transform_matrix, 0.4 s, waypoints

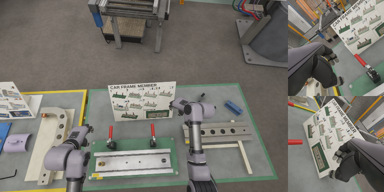R 501 -190 208, 0 -1 -100, 73 68 0, 31, tips 15 24 125, 23 70 126, 5 69 126, -11 40 66, -27 37 59. L 341 280 262, 0 -1 -100, -100 0 0, 44, tips 15 -17 124, 23 -76 125, 5 -76 125, -11 -40 66, -27 -37 59. Base. Head 0 64. Camera 222 -1 985, 44 0 -90, 0 -100 0
right matrix: -0.683 0.730 0.005 0.501 0.730 0.683 -0.006 -0.190 -0.008 0.000 -1.000 0.208; gripper: 0.031; thumb: 0.015 0.024 0.125; index: 0.023 0.070 0.126; middle: 0.005 0.069 0.126; ring: -0.011 0.040 0.066; little: -0.027 0.037 0.059
left matrix: -0.003 -1.000 0.003 0.341 -1.000 0.002 -0.006 0.280 0.006 -0.003 -1.000 0.262; gripper: 0.044; thumb: 0.015 -0.017 0.124; index: 0.023 -0.076 0.125; middle: 0.005 -0.076 0.125; ring: -0.011 -0.040 0.066; little: -0.027 -0.037 0.059
base: 0.000 0.000 0.000
head: -0.001 1.116

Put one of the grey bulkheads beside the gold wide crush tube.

right matrix: -0.683 0.730 0.005 0.501 0.730 0.683 -0.004 -0.188 -0.007 0.001 -1.000 0.208; thumb: 0.015 0.023 0.125
left matrix: -0.002 -1.000 0.002 0.341 -1.000 0.002 -0.004 0.281 0.004 -0.002 -1.000 0.262; thumb: 0.015 -0.017 0.125; little: -0.027 -0.038 0.059
base: 0.064 -0.098 0.000
head: 0.002 1.116
